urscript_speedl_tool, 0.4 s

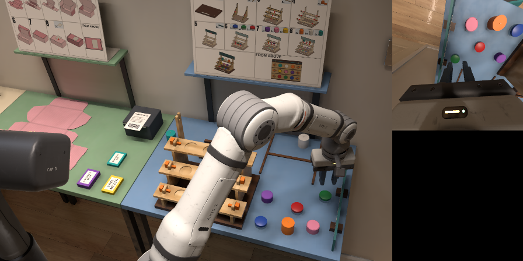R 292 959 824, -1 100 7, -100 -1 0, 24. Base. Camera 1090, -7 66 75, 99 11 0

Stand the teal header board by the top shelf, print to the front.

speedl(in_tool([0.038, -0.085, 0.090, 0.02, 0.13, 0.72]), a=5)
rq_move(199)
set_base([0.000, 0.000, 0.000])
